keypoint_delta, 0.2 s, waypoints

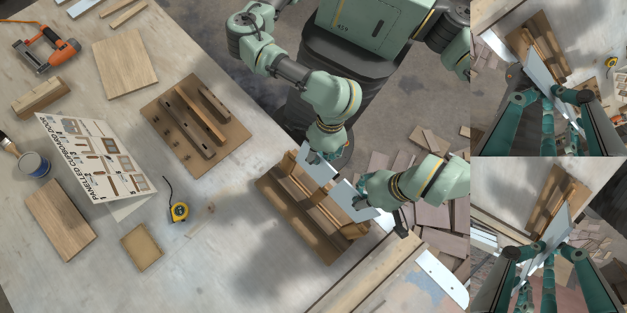R 198 758 266, 7 98 -19, 77 7 64, 2, tips 0 -13 146, 6 4 146, -6 4 146. L 288 755 159, -18 98 9, -77 -9 -63, 2, tips 0 12 146, 4 -5 145, -7 -5 144. Base. Camera 1157, -4 94 34, 100 4 0

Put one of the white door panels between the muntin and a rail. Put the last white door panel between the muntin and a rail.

R500505500504501502497501496t500511494i488492492m513491491 L500506499504500504497499498t500490495i489508492m510507494 B500500500
